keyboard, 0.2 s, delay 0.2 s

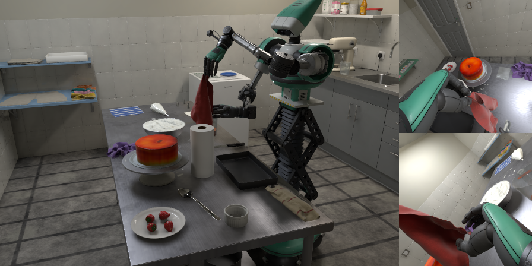R 60 519 1792, -80 -4 -60, -60 0 80, 36, tips 15 22 124, 21 72 125, 4 72 125, -13 73 122, -27 75 109. L 35 309 1727, -22 97 14, 54 0 84, 0, tips 15 -42 125, 22 -51 126, 3 -49 126, -13 -47 121, -27 -49 109. Base. Camera 1594, 0 34 94, 100 1 0

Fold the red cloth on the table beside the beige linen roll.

R> a1 x3 thumb 0 2 0 index 0 -2 0 middle 0 -2 0 ring 0 -4 0 little 0 -4 0
